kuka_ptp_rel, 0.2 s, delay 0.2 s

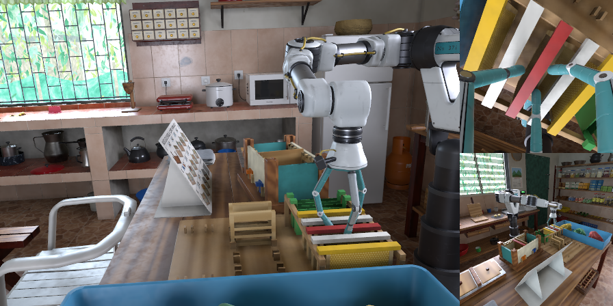R joints 91 7 -105 74 -86 75 -4, 520 107 118, 0 0 -100, -34 -94 0, 39, tips 0 -26 199, 23 13 199, -22 12 199. Torso joints 418. Base. Camera 1018 672 496, -36 -90 -26, -92 38 -4

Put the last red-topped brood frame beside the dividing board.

GRIP(16.9)
SET_thumb({thumb_x 0.0, thumb_y 12.7, thumb_z 0.0})
SET_index({index_x -8.5, index_y -4.6, index_z 0.1})
SET_middle({middle_x 9.0, middle_y -5.1, middle_z 0.1})
